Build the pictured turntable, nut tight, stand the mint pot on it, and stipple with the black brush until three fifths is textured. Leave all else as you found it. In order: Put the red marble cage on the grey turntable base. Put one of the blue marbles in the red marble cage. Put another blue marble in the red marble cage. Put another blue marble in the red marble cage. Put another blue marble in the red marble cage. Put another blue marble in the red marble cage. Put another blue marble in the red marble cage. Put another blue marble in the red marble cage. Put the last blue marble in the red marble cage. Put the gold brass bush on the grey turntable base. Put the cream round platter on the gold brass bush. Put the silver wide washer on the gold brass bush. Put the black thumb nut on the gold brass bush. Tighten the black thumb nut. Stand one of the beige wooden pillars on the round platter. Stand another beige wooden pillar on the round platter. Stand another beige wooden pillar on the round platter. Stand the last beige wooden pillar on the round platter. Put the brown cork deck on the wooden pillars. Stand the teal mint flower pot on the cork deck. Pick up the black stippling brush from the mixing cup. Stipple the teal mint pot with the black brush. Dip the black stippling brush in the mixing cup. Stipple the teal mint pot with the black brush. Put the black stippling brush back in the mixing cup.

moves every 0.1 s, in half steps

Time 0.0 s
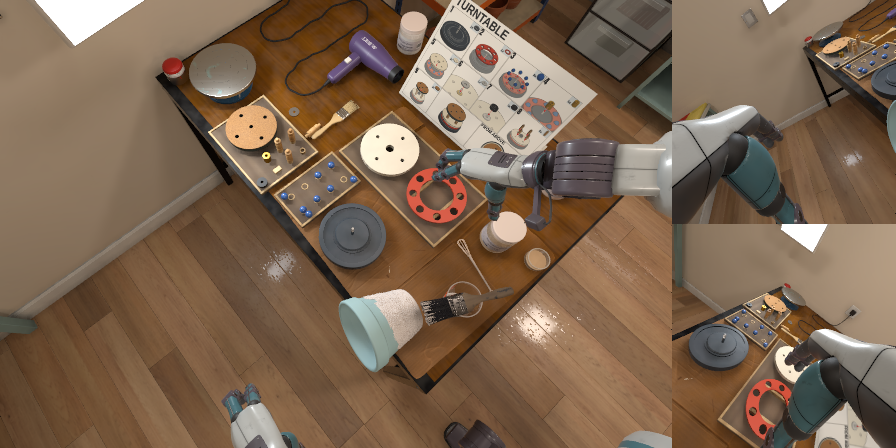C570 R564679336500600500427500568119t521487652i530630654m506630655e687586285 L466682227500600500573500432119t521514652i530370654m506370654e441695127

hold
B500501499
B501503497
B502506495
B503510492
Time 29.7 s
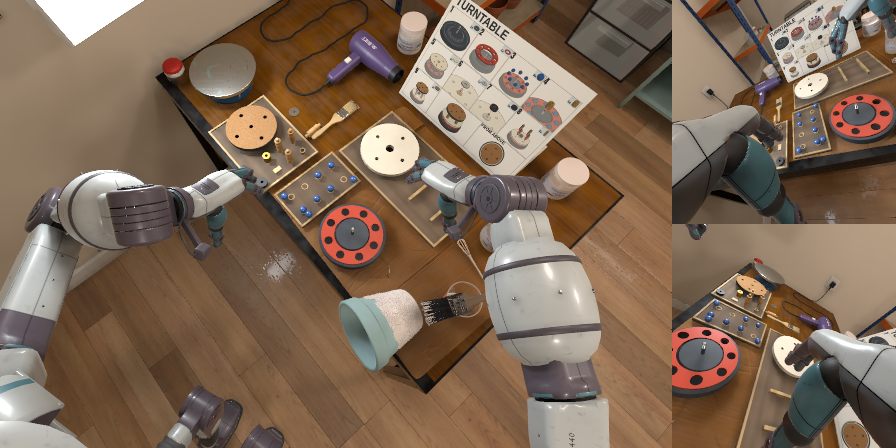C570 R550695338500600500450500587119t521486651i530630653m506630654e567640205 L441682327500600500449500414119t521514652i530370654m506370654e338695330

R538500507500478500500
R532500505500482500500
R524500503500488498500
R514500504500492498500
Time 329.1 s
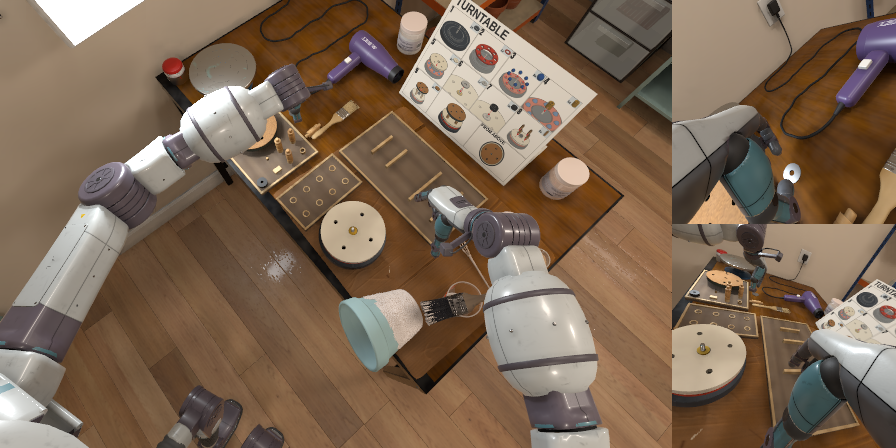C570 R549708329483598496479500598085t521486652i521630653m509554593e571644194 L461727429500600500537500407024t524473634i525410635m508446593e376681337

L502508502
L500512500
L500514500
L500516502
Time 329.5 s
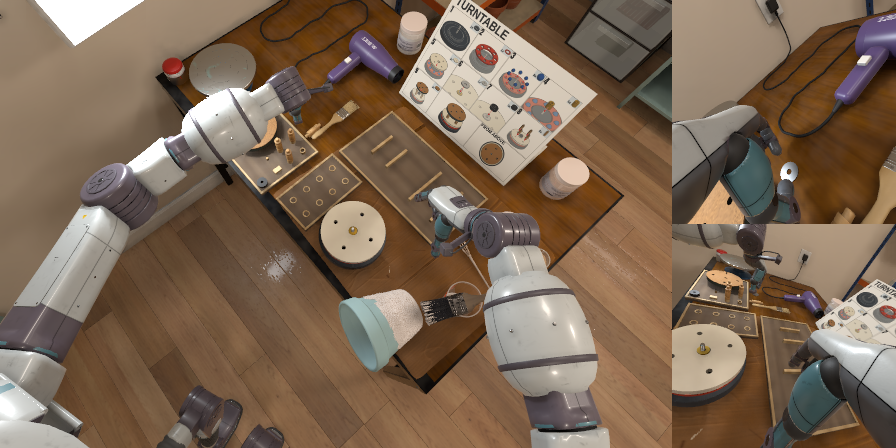C570 R549708329483598496479500598085t521486652i521630653m509554593e571644194 L461729429500600500537500407024t524473634i525410635m508446593e377682337

L502518502
L500518500
L500516500e500500500
L498512502
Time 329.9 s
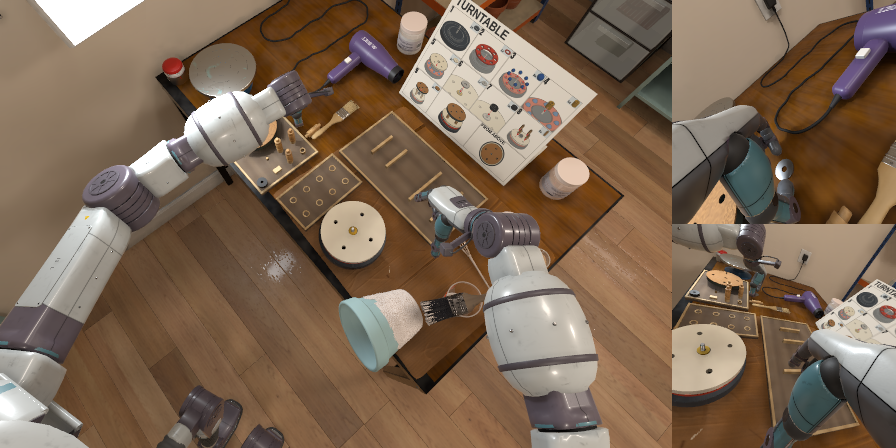C570 R549708329483598496479500598085t521486652i521630653m509554593e571644194 L462733429500600500537500407024t524473634i525410635m508446593e377683336

L498508502
L498508500
L500506500
hold
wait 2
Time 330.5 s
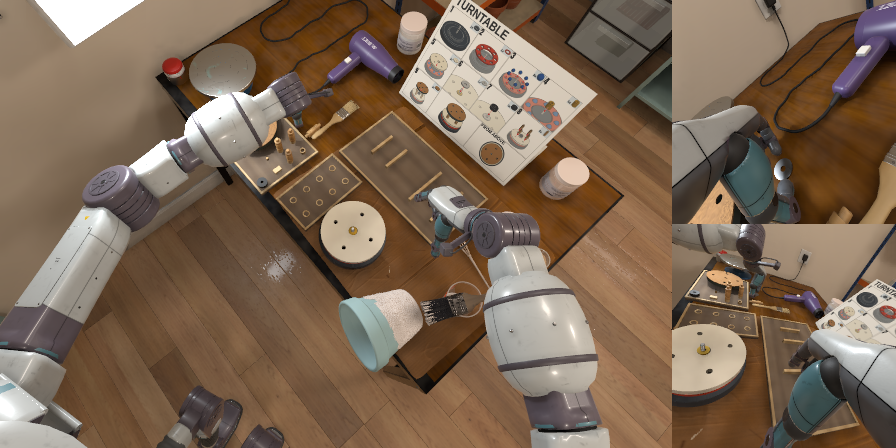C570 R549708329483598496479500598085t521486652i521630653m509554593e570644194 L462734430500600500537500407024t524473634i525410635m508446593e377683336

hold
L502504500
hold
L502504498i500500501
Lt500498500i500501501
Lt500495500i500504501
Li500505500
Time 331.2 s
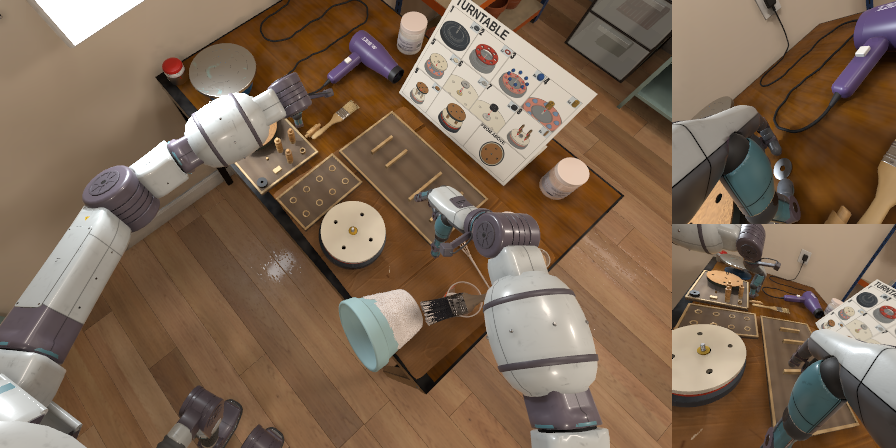C570 R549708329483599496479500598085t521486652i521630653m509554593e570644194 L462734429500600501537500407024t524472634i525410635m508446593e377683336

Li501505500
Li501505500
Lt500499499i501504500
Lt500498500i500504501
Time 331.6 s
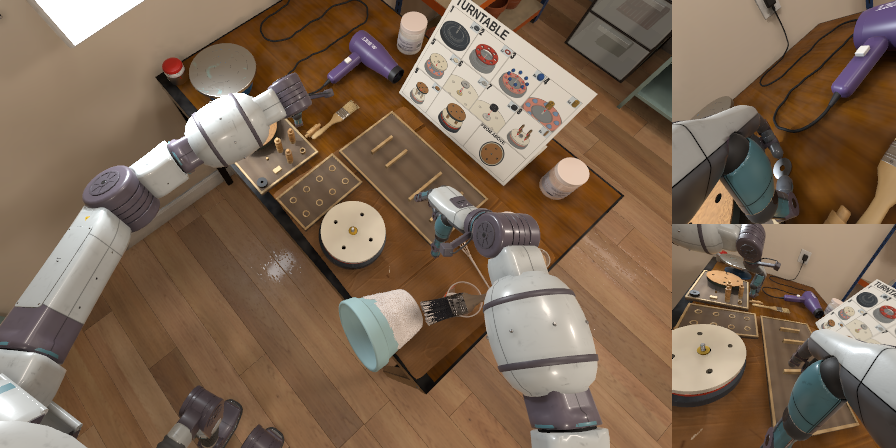C570 R549708329483599496479500598085t521486652i521630653m509554593e570644194 L462734429500600500537500407016t524468634i526417635m508446593e377683336

Lt500497500i500504501
Lt500497500i500504501
Lt500497500i501505501
Lt500501499i500501500
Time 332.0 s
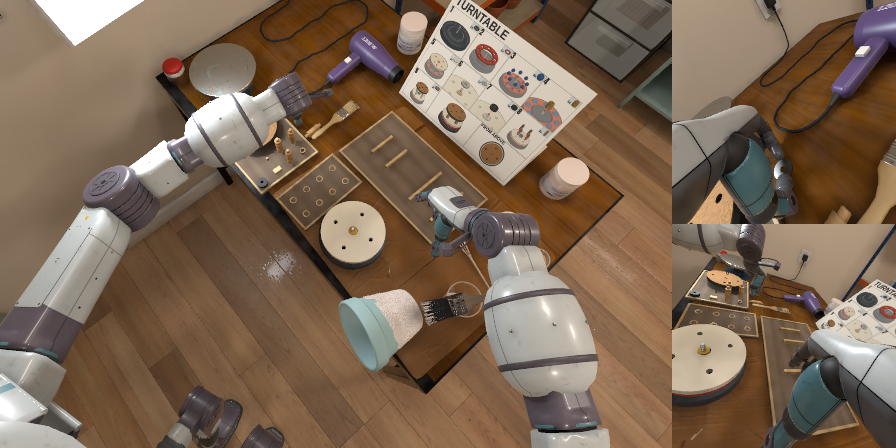C570 R549708329483599496479500598085t521486652i521630653m509554593e570644194 L462734429500600501537500407012t524466634i526420636m508446593e377683336

Lt500499499i500502499m500500498
L502504500t500497498i500503498m500501496
L502498500
L502492500m500500496
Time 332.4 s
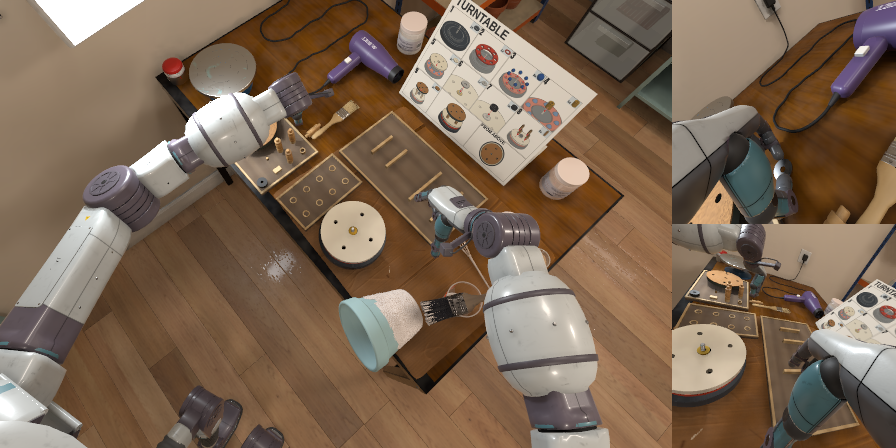C570 R549708329483598496479500598085t521486652i521630653m509554593e570644194 L462734429500600500537500407012t524466633i526420635m508446589e377683336

L500486500m500500496
L500480500t500498499m500500496
L500478500i500503499m500500496
L500478500m500499498
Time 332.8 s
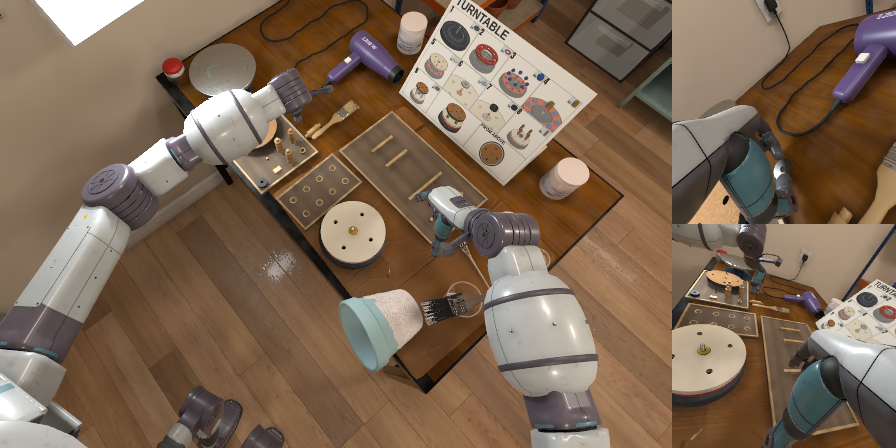C570 R549708329483598496479500598085t521486652i521630653m509554593e570644194 L462731429500600500537500407012t524466633i526420635m508446585e377682336

L502480498
L502480500m500500501
L500478500
L498482500
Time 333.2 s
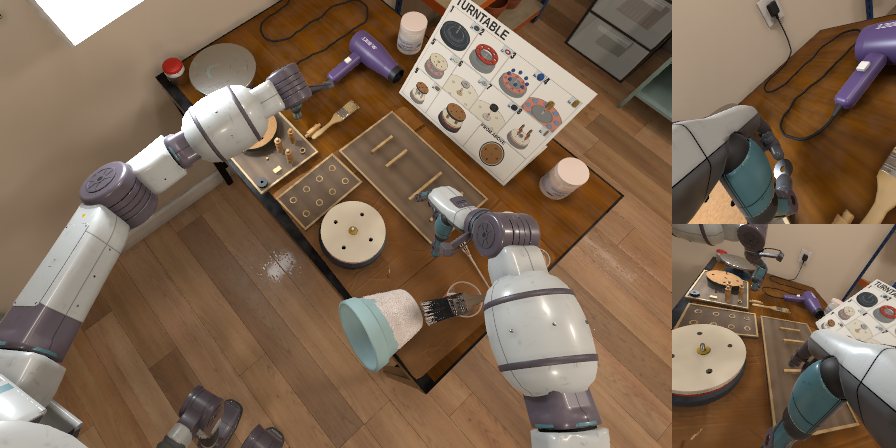C570 R549708329483598496479500598085t521486652i521630653m509554593e570644194 L462726429500600500537500407012t524466633i526420635m508446585e377680337

hold
hold
hold
hold
L502490500
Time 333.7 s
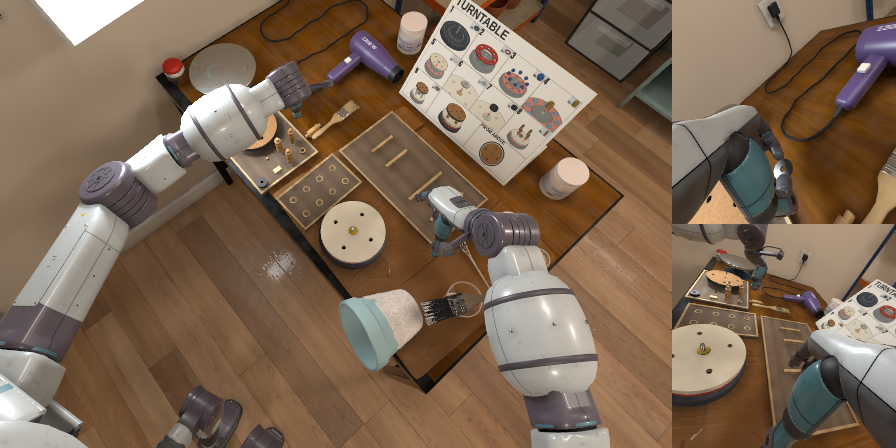C570 R549708329483598496479500598085t521486652i521630653m509554593e570644194 L462725429500600500537500407012t524466633i526420635m508446585e377680337

L504478500
L506466500
L506462498
L506450496e506470506
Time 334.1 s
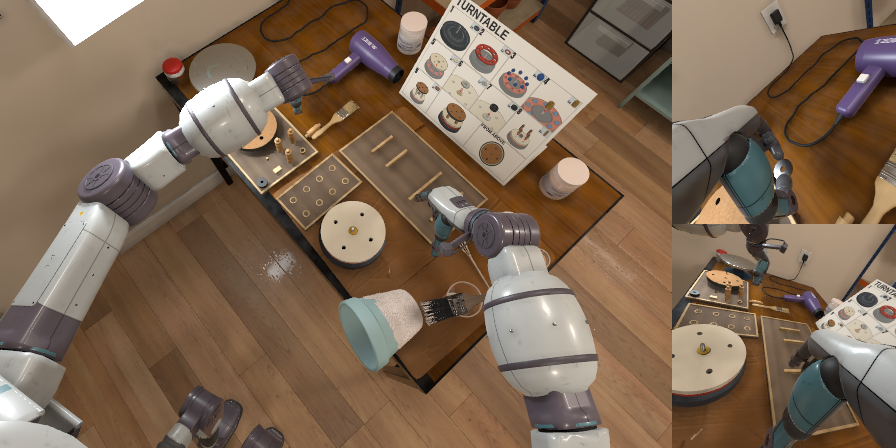C570 R549708329483598496479500598085t521486652i521630653m509554593e570644194 L463719429500600500537500407012t524466633i526420635m508446585e378678337

L508440494
L514434484500506500500
L519442468498512500500
L527458449500520500500
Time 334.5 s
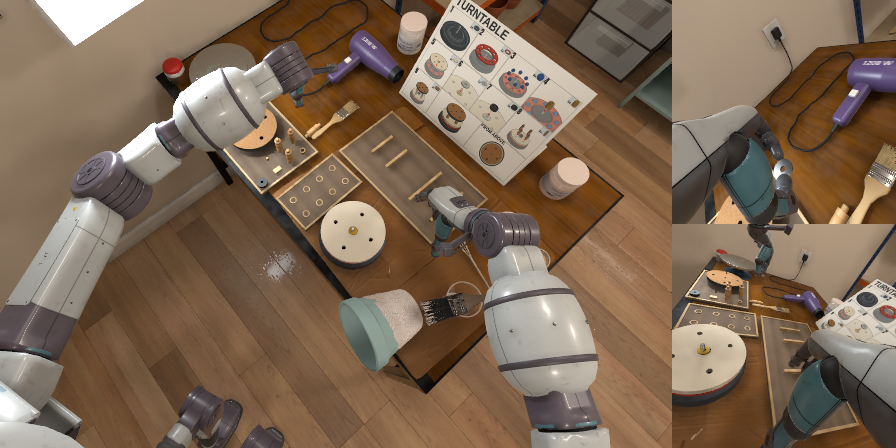C570 R549708329483598496479500598085t521486652i521630653m509554593e570644194 L466706424500600500532500405012t524466633i526420635m508446585e378672338

L528478437500524502500
L528496429498528502500e466510503
L528498427498528500500
L526500429498528500500m500500499
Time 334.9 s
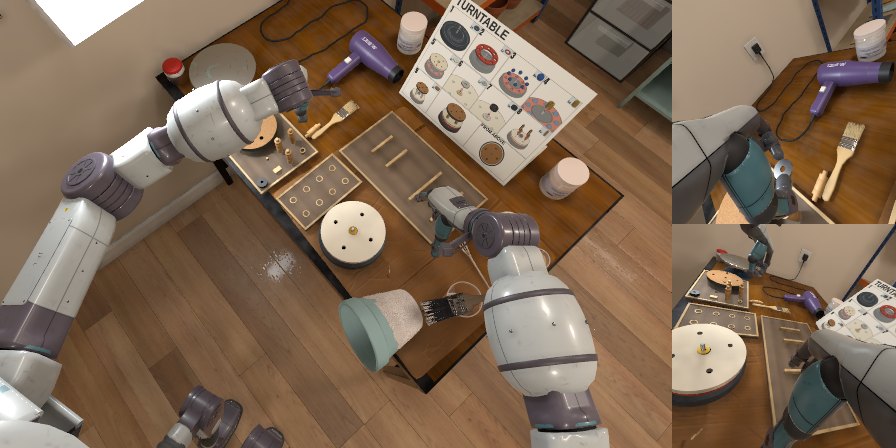C570 R549708329483598496479500598085t521486652i521630653m509554593e571644194 L471705412499600501516501401012t524466633i526420635m508446585e372674339

L528498429498528498500i501504499m500499498
L526500429498528500500t500497499i501505498
L526502427498528500500m500499498e478508499
L526498427498530500500m500500498
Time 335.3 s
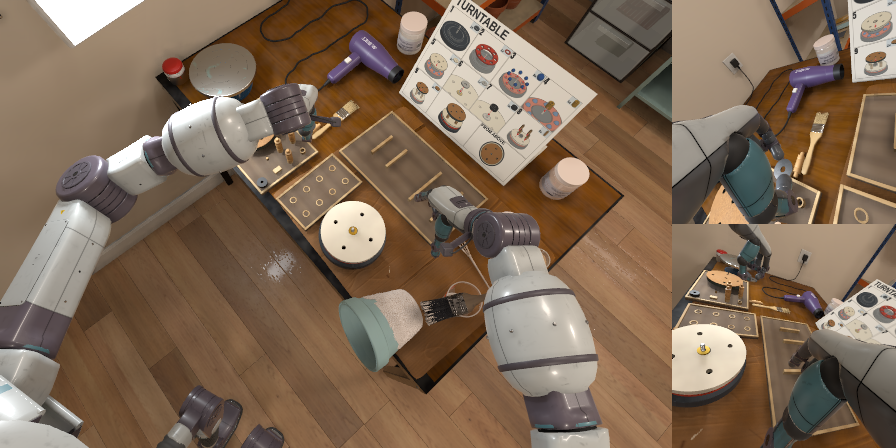C570 R549708329483598496479500598085t521486652i521630653m509554593e570644194 L477705396499600501494501400013t524466634i526421635m508445583e367677339

L524496429498528500500
L524496429498528500500
L524500429498528498500
L526500429498528498500
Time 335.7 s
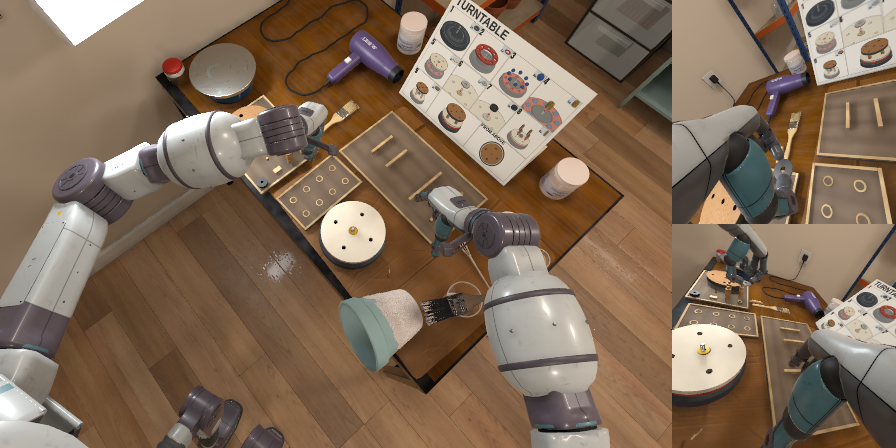C570 R549708329483598496479500598085t521486652i521630653m509554593e571644194 L482704382500600501474501403012t524466634i526421635m508445582e364679338

L526500427498528500500e494504498
L528498427498530500500
L528498429498530500500
L526500429498528500500
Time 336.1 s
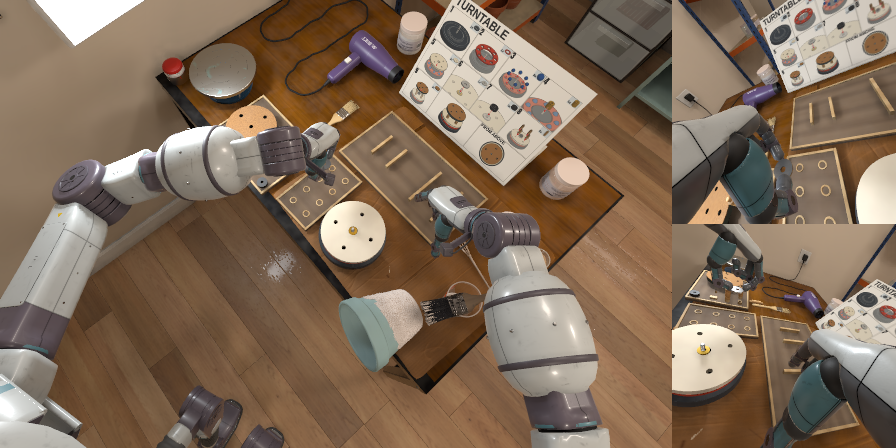C570 R549708329483598496479500598085t521486652i521630653m509554593e570644194 L487704367500600501455500411012t524466634i526421635m508445582e363680338

L526498431498528500500
L526498429498528500500i500504499e504500500
L526498429498528500500
L526496429498528500500
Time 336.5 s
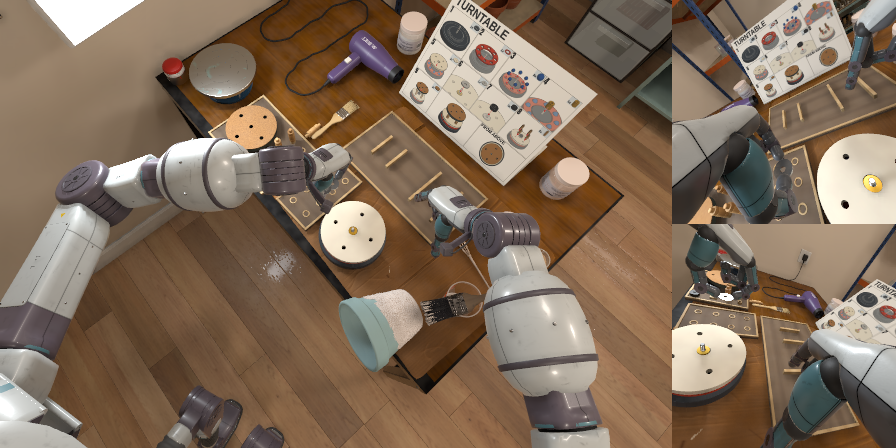C570 R549708329483598496479500598085t521486652i521630653m509554593e570644194 L492703355499600501441500419012t524466634i526421636m508445582e365680338

L526496427498528500500
L526496429498528500500i501504498
L526500433498526500500t500498499i500503498m500500501
L533510439498522498500e520506498
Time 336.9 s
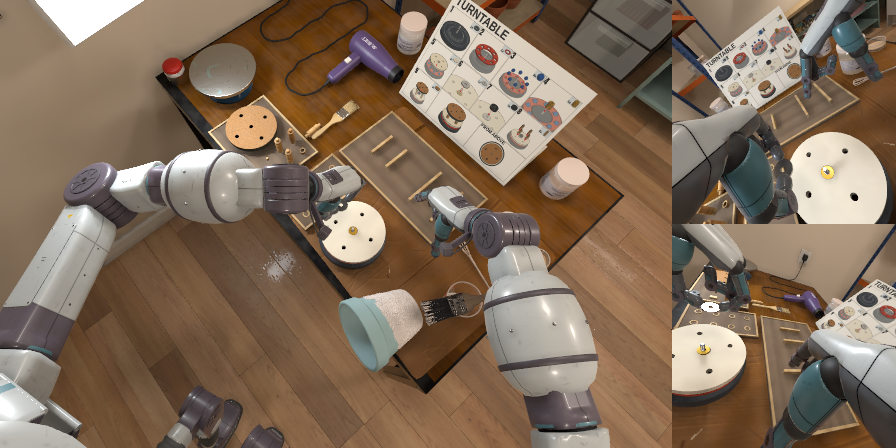C570 R549708329483598496479500598085t521486652i521630653m509554593e570644194 L498703339499600500425500434012t524466634i526421635m508445582e368682337

L535522447500514498500m500500502
L533532459500506500500m500500502
L529534471m500500502
L520532486
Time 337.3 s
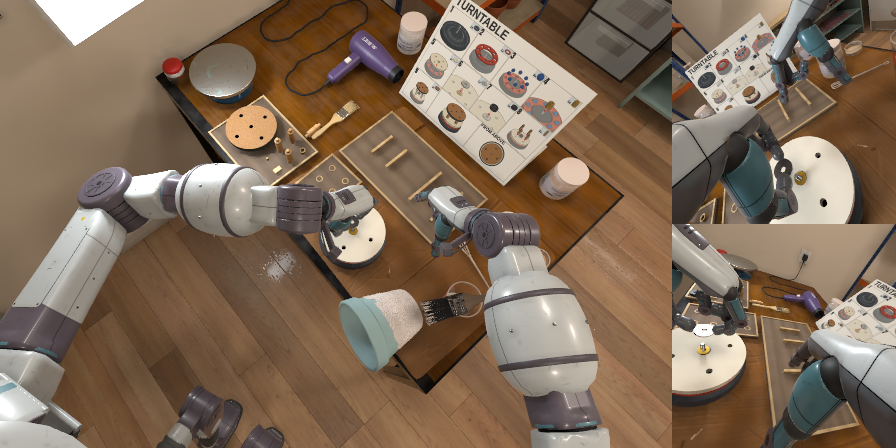C570 R549708329483599496479500598085t521486652i521630653m509554593e570644194 L504708332500600500422500437012t524466634i526421635m508445584e374685336

L508528494
L500522498
L498514500
hold
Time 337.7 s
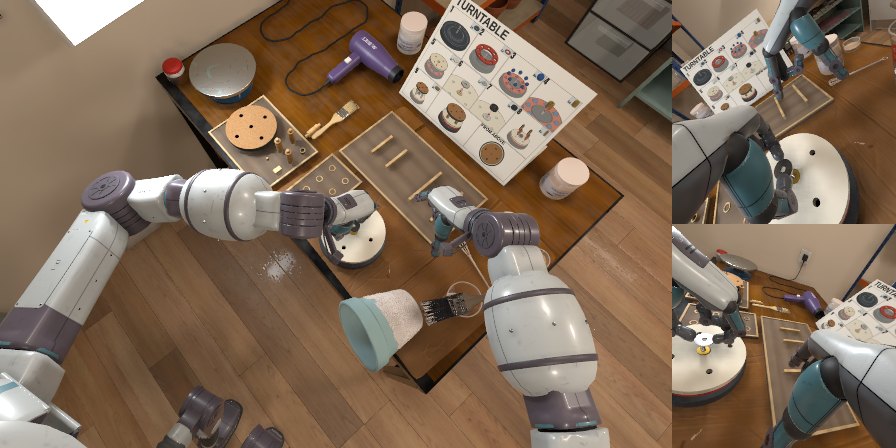C570 R549708329483599496479500598085t521486652i521630653m509554593e570644194 L505713331500600500422500437012t524466634i526421635m508445584e374687335

L500502500
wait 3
L500502498
L500506496
L498508496
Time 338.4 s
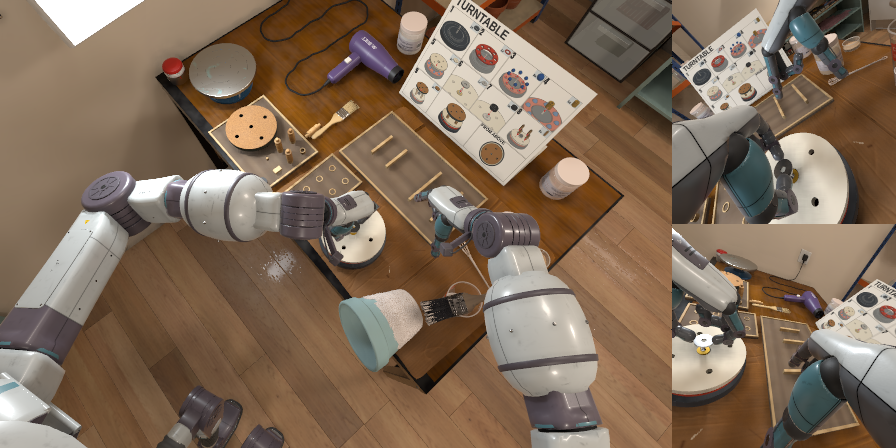C570 R549708329483598496479500598085t521486652i521630653m509554593e570644194 L505714330500600500422500437012t524466634i526421635m508445584e374688335

L498508496
hold
L498502500
hold
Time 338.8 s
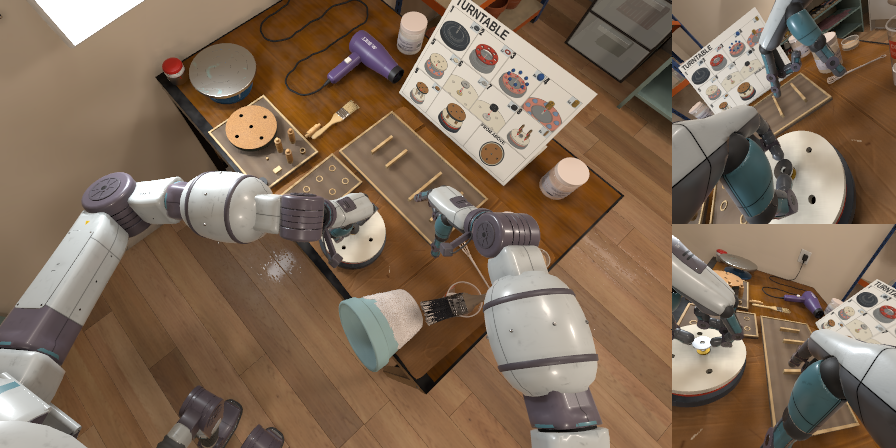C570 R549708329483598496479500598085t521486652i521630653m509554593e570644194 L504715330500600500422500437012t524466634i526421635m508445584e373688335

hold
hold
L500502500
L500506500
L502508500
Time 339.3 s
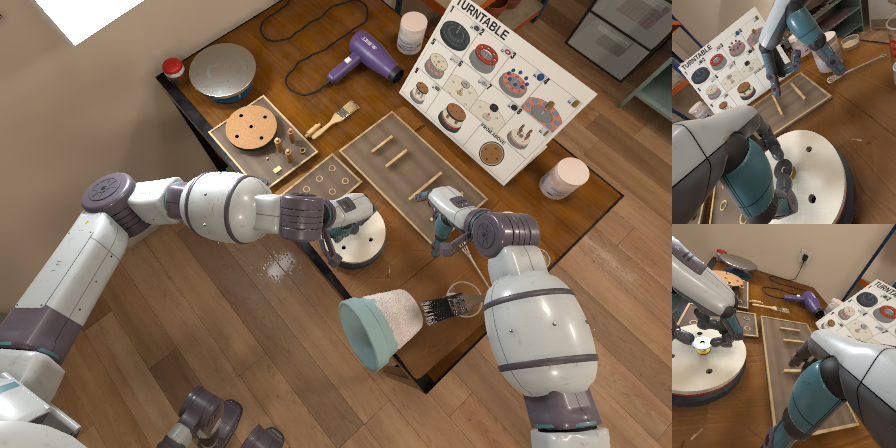C570 R549708329483598496479500598085t521486652i521630653m509554593e570644194 L504715330500600500422500437012t524466634i526421635m508445584e373689335

L502506500
L500506500
L500506500
L500506500
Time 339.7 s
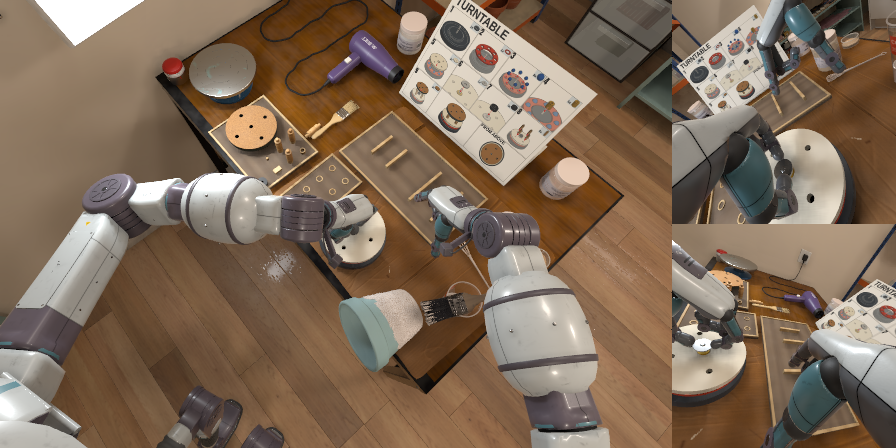C570 R549708329483599496479500598085t521486652i521630653m509554593e570644194 L504717330500600500422500437012t524466634i526421635m508445584e373689334

L500506500
hold
hold
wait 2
L500502498
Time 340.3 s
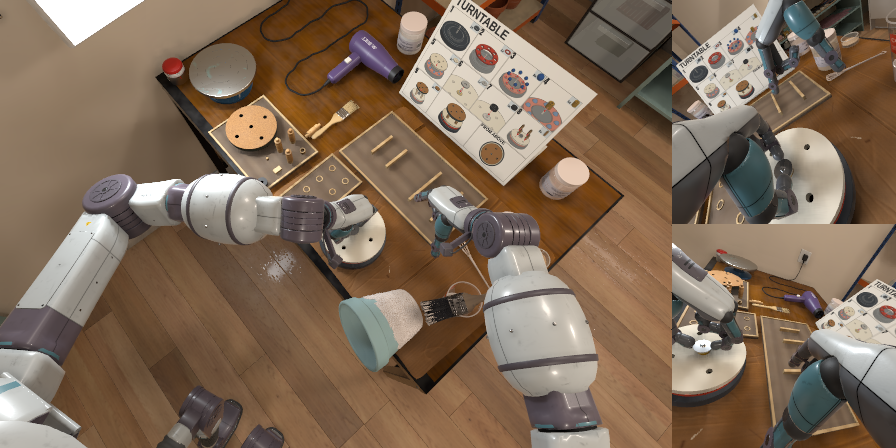C570 R549708329483598496479500598085t521486652i521630653m509554593e570644194 L504717330500600500422500437012t524466634i526421635m508445584e373690334

hold
L500504500
L500506500
L500508500e498498502
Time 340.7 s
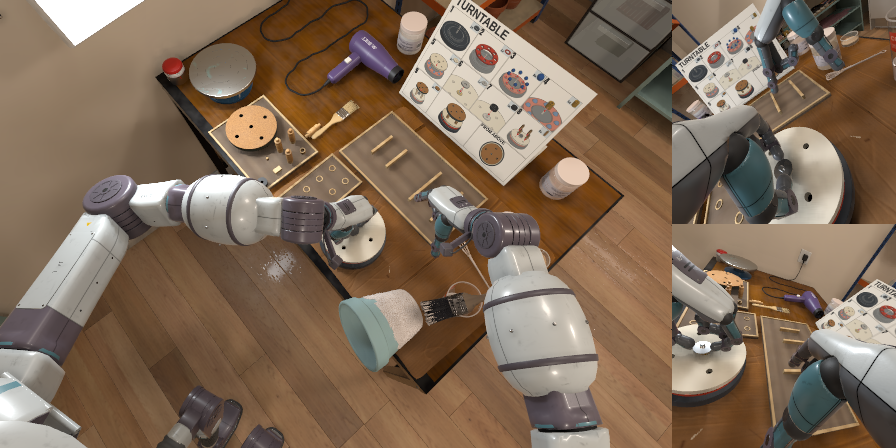C570 R549708329483599496479500598085t521486652i521630653m509554593e570644194 L504718330500600500422500437012t524466634i526421635m508445584e373690334

L500506500
L500504500
L500504500
L500504500
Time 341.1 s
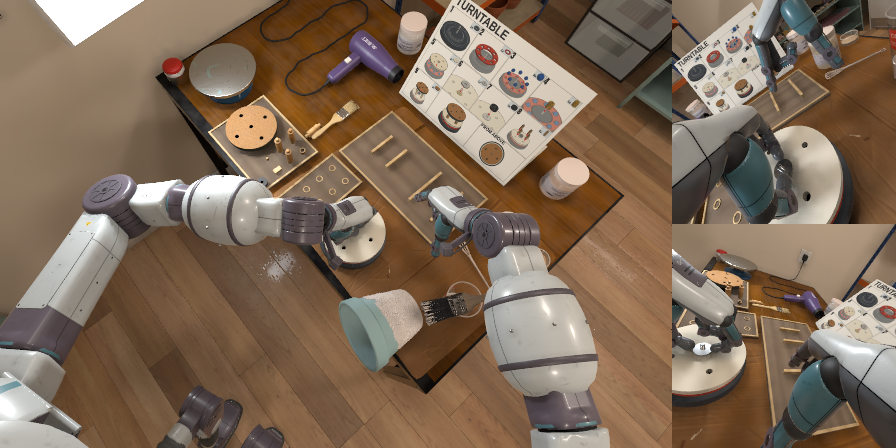C570 R549708329483599496479500598085t521486652i521630653m509554593e571644194 L504719330500600500422500437012t524466634i526421635m508445584e373690334

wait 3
Lt500499500i500502500
Lt500501500i500501500
Li500499500
Lt500501500
Lt500501500i500498500
Lt500504500i499494500m500500504
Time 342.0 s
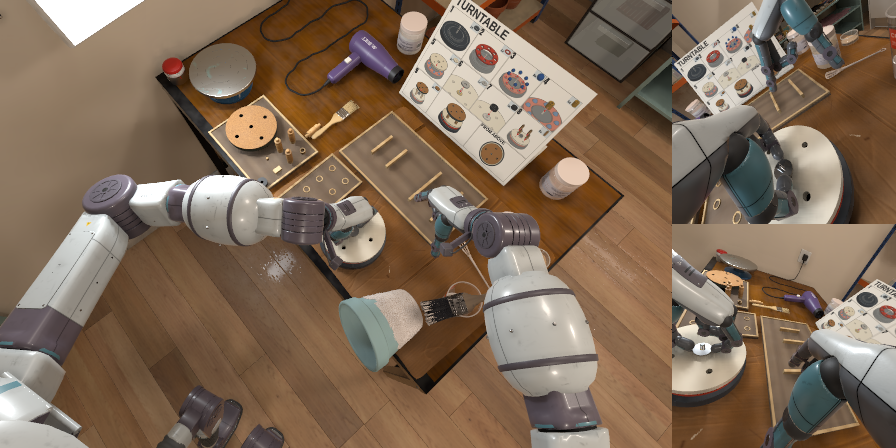C570 R549708329483598496479500598085t521486652i521630653m509554593e571644194 L504719330500600500422500437014t524467634i526420635m508445584e373690334

Lt500507501i499491500m500501506
Lt500506500m500501506
Lm500500504
Lt500500499m500500503
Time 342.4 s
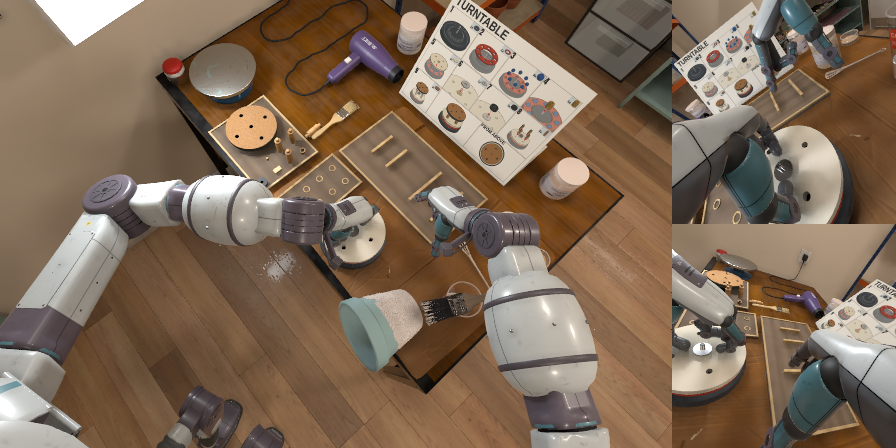C570 R549708329483598496479500598085t521486652i521630653m509554593e571644194 L504719330500600500422500437025t524474634i525411635m508446591e373690334

hold
hold
L500490500
L498476500
L500460500
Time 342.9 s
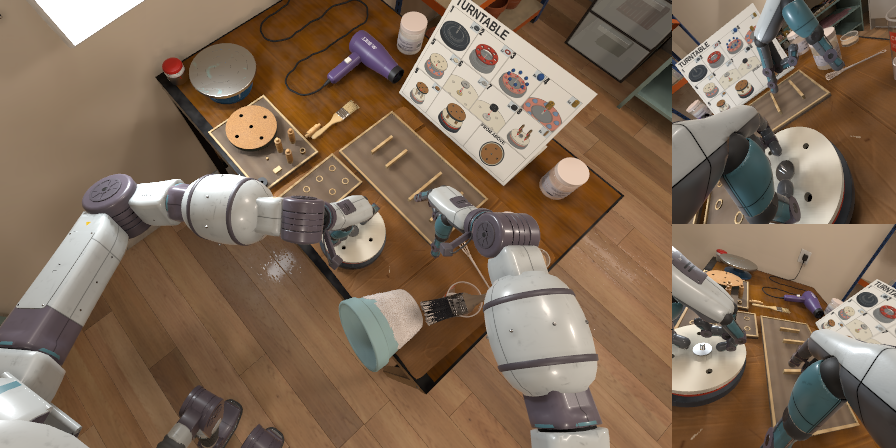C570 R549708329483598496479500598085t521486652i521630653m509554593e571644194 L504718330500600500422500437024t524473633i525411635m508446593e373689335

L496452500
L482452508500494500500
L460458519500486500500e474476509
L443478533500478500500
